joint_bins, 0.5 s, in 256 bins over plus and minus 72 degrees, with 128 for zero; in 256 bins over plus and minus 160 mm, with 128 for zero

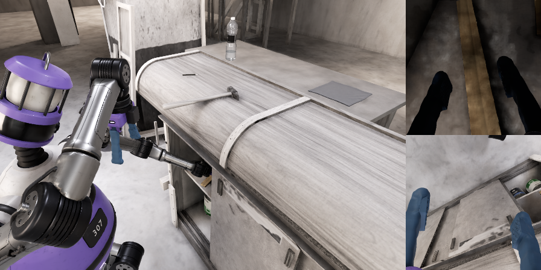R joints 126 -2 -66 78 -56 115 -85, 303 55 666, 0 0 -100, 0 100 0, 100. L joints 13 48 -25 58 -10 -48 -84, 469 716 43, 35 75 -56, 91 -42 0, 58. Torso joints 43. Camera 617 -469 1091, -16 81 -56, 98 19 0

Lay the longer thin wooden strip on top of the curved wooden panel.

128 128 128 128 128 128 128 255 142 120 125 99 121 145 129 149 128
